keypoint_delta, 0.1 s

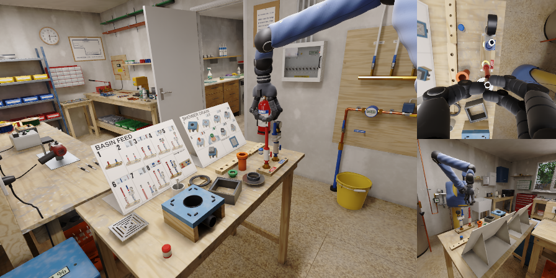R 245 299 987, 6 100 -2, 74 -5 -66, 0, tips 0 -14 158, 15 14 161, -15 4 157. Base. Camera 560, -2 35 94, 100 7 0

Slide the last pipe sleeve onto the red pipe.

R500504500500500499500500499t500505498i500490495m500500500 B500500500
